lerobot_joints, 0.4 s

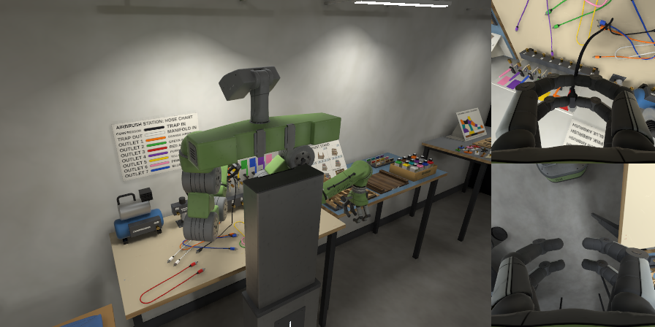R joints 102 -47 94 66 119 149 26, 14 -511 194, 0 0 -100, 99 -15 0, 25, tips 18 -20 131, 18 21 131, -18 20 131, -18 -21 131. L joints -37 -20 86 76 67 -156 23, 431 -69 367, 36 -27 -89, -9 94 -32, 0, tips 19 6 130, 18 -4 130, -18 -13 130, -18 12 129. Torso joints 837. Base. Camera -775 483 982, 81 -43 -39, -48 -88 -3
{"right_j1.pos": 101.9, "right_j2.pos": -46.7, "right_j3.pos": 93.7, "right_j4.pos": 66.0, "right_j5.pos": 119.0, "right_j6.pos": 149.0, "right_j7.pos": 25.8, "right_grip.pos": 20, "right_thumb_x.pos": 18.5, "right_thumb_y.pos": -20.4, "right_thumb_z.pos": 130.7, "right_index_x.pos": 18.4, "right_index_y.pos": 20.5, "right_index_z.pos": 130.6, "right_middle_x.pos": -18.4, "right_middle_y.pos": 20.5, "right_middle_z.pos": 130.9, "right_ring_x.pos": -18.4, "right_ring_y.pos": -20.8, "right_ring_z.pos": 130.6, "left_j1.pos": -37.2, "left_j2.pos": -19.6, "left_j3.pos": 86.1, "left_j4.pos": 76.2, "left_j5.pos": 66.8, "left_j6.pos": -155.9, "left_j7.pos": 22.6, "left_grip.pos": 0, "left_thumb_x.pos": 19.1, "left_thumb_y.pos": 6.3, "left_thumb_z.pos": 129.7, "left_index_x.pos": 18.4, "left_index_y.pos": -4.1, "left_index_z.pos": 129.7, "left_middle_x.pos": -18.4, "left_middle_y.pos": -12.6, "left_middle_z.pos": 129.5, "left_ring_x.pos": -18.4, "left_ring_y.pos": 11.8, "left_ring_z.pos": 129.4, "t1.pos": 837.0, "forward.pos": 0.0, "left.pos": 0.0, "turn_left.pos": 0.0}

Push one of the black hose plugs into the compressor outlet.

{"right_j1.pos": 101.9, "right_j2.pos": -46.6, "right_j3.pos": 93.6, "right_j4.pos": 66.0, "right_j5.pos": 119.0, "right_j6.pos": 148.9, "right_j7.pos": 25.8, "right_grip.pos": 20, "right_thumb_x.pos": 18.4, "right_thumb_y.pos": -20.3, "right_thumb_z.pos": 130.7, "right_index_x.pos": 18.4, "right_index_y.pos": 20.3, "right_index_z.pos": 130.3, "right_middle_x.pos": -18.4, "right_middle_y.pos": 20.9, "right_middle_z.pos": 131.0, "right_ring_x.pos": -18.4, "right_ring_y.pos": -21.1, "right_ring_z.pos": 131.1, "left_j1.pos": -39.5, "left_j2.pos": -0.3, "left_j3.pos": 89.1, "left_j4.pos": 61.4, "left_j5.pos": 68.8, "left_j6.pos": -157.9, "left_j7.pos": 18.4, "left_grip.pos": 0, "left_thumb_x.pos": 18.3, "left_thumb_y.pos": -9.5, "left_thumb_z.pos": 117.0, "left_index_x.pos": 18.4, "left_index_y.pos": 20.0, "left_index_z.pos": 109.6, "left_middle_x.pos": -18.4, "left_middle_y.pos": 11.8, "left_middle_z.pos": 112.4, "left_ring_x.pos": -18.4, "left_ring_y.pos": -13.3, "left_ring_z.pos": 111.4, "t1.pos": 837.5, "forward.pos": 0.0, "left.pos": 0.1, "turn_left.pos": 0.0}
